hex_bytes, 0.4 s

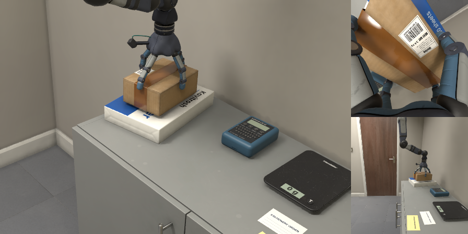R -6 731 1419, 0 100 0, 58 0 81, 150, tips 0 -109 130, 75 -1 147, 0 103 136, -74 -1 148. Base. Camera 858, 2 52 85, 100 -5 0

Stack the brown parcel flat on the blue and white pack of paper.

81F81C7F2800800800000800800800800800800800800800800800800800800800
